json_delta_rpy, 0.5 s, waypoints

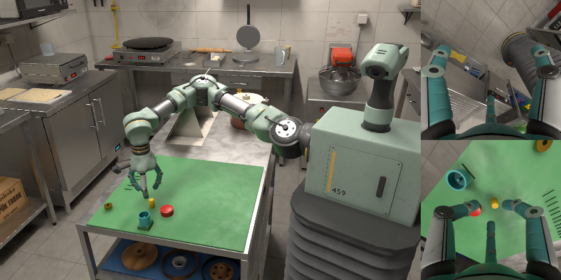R 247 -630 100, 0 0 -100, -74 -67 0, 48, tips 0 -32 146, 27 16 147, -28 16 147. L 490 236 303, 0 0 -100, 0 -100 0, 142, tips 0 82 147, 71 -41 147, -71 -41 147. Base. Camera 888 115 779, -72 -52 -46, -58 82 -3

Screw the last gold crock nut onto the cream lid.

{"right": {"position": {"x": 73.2, "y": -131.1, "z": -32.3}, "rotation": {"roll": 0.3, "pitch": 0.1, "yaw": 0.5}, "thumb": {"thumb_x": 0.0, "thumb_y": -0.1, "thumb_z": 0.0}, "index": {"index_x": -0.8, "index_y": -0.5, "index_z": -0.1}, "middle": {"middle_x": 0.8, "middle_y": -0.5, "middle_z": -0.1}}, "left": {"position": {"x": 0.6, "y": 0.0, "z": -0.1}}}
